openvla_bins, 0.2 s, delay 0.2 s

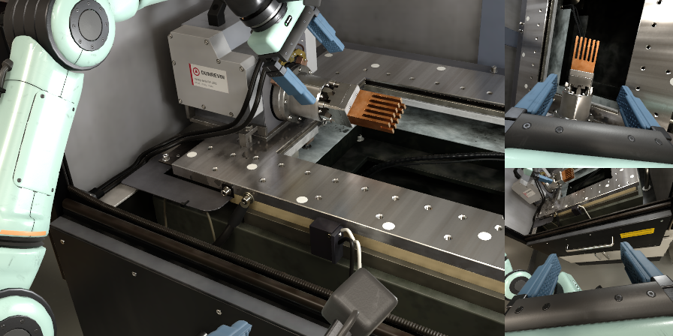R 35 140 463, 24 2 97, 89 38 -23, 94. L 102 -149 1070, 63 57 53, -45 82 -35, 94. Camera 1546, -10 -84 -53

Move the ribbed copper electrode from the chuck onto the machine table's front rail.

128 128 128 128 128 128 255 128 128 128 128 128 129 255
